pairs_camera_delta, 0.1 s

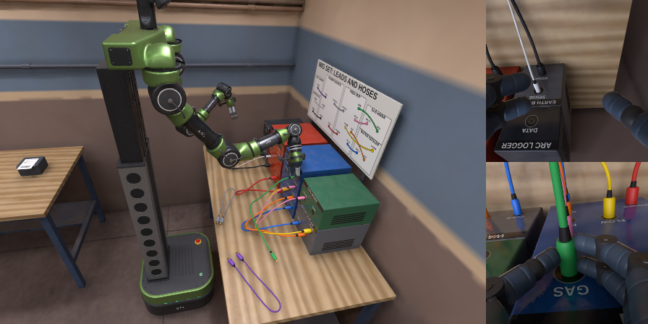R 259 74 1315, 2 82 58, -20 -56 80, 10, tips 0 -13 143, 12 14 146, -12 14 146. L -54 -322 1803, 30 78 54, -1 -56 83, 60, tips 0 39 137, 12 -38 138, -12 -38 138. Base. Camera 1061, 4 -83 -56

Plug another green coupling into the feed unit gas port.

R: position x=-2 y=+0 z=-1 rotation rx=-0.1 ry=+0.0 rz=+0.1 grip=-10 thumb thumb_x=+0 thumb_y=+22 thumb_z=-11 index index_x=+0 index_y=-19 index_z=-8 middle middle_x=+0 middle_y=-19 middle_z=-8 | L: position x=+0 y=+0 z=+0 grip=-1 thumb thumb_x=+0 thumb_y=-1 thumb_z=+0 index index_x=+0 index_y=+1 index_z=+0 middle middle_x=+0 middle_y=+1 middle_z=+0 | base forward=+0 left=+0 turn_left=+0.0
